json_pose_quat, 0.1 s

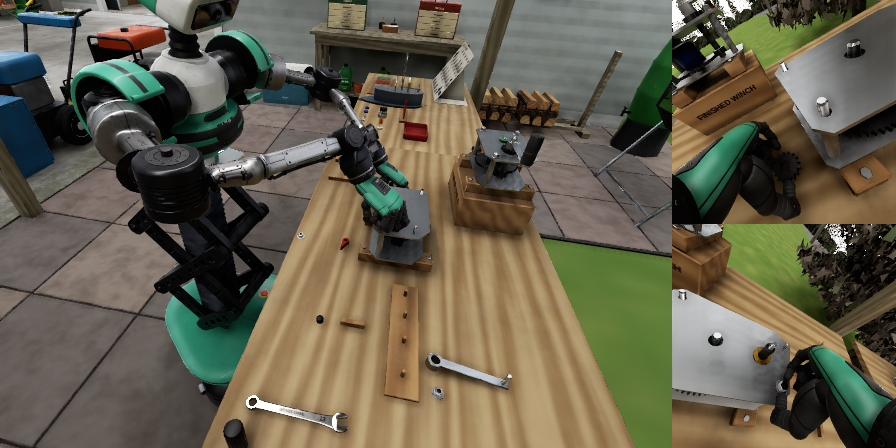R 575 -81 963, 0 0 -100, 99 -13 0, 11, tips 18 29 106, 18 66 108, 6 44 70, -10 42 63, -22 40 57. L 552 167 859, 3 -20 -98, -99 -17 0, 30, tips 16 -15 108, 16 -79 108, 6 -43 75, -10 -40 66, -21 -39 60. Base. Camera 662 -687 1447, -24 74 -62, 94 35 5
{"right": {"position": [0.575, -0.081, 0.963], "rotation": [0.001, 0.753, 0.659, 0.000], "gripper": 0.011, "thumb": [0.018, 0.029, 0.106], "index": [0.018, 0.066, 0.108], "middle": [0.006, 0.044, 0.070], "ring": [-0.010, 0.042, 0.063], "little": [-0.022, 0.040, 0.057]}, "left": {"position": [0.552, 0.167, 0.859], "rotation": [0.066, 0.761, -0.640, 0.078], "gripper": 0.030, "thumb": [0.016, -0.015, 0.108], "index": [0.016, -0.079, 0.108], "middle": [0.006, -0.043, 0.075], "ring": [-0.010, -0.040, 0.066], "little": [-0.021, -0.039, 0.060]}, "base": [0.000, 0.000, 0.000]}

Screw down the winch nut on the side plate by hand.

{"right": {"gripper": 0.008, "thumb": [0.007, 0.031, 0.106], "index": [0.030, 0.063, 0.108], "little": [-0.022, 0.040, 0.056]}, "left": {"gripper": 0.031}}
